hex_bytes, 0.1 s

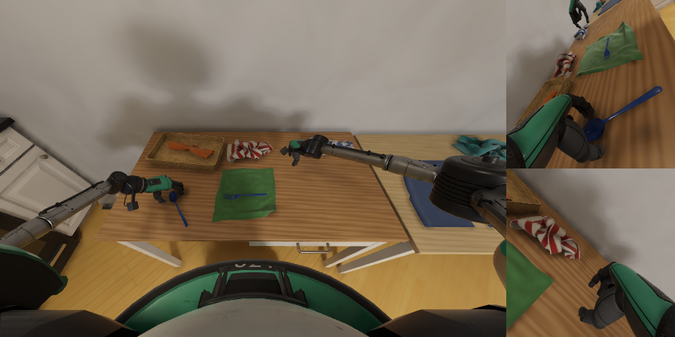R 178 578 508, -1 100 6, -14 -7 99, 26, tips 15 18 124, 15 75 126, 7 44 74, -10 40 66, -22 39 60. L -353 657 358, 3 100 3, -82 4 -57, 60, tips 15 -9 125, 24 -84 125, 7 -84 125, -10 -40 66, -21 -39 59. Base. Head 0 52. Camera 1501, 0 79 62, 100 0 0

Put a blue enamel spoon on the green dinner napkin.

800800800800800800BA080080080080080080080080080080080080080080080080180780680080080060A800800800800800800800800800800800800800800800800800800800800
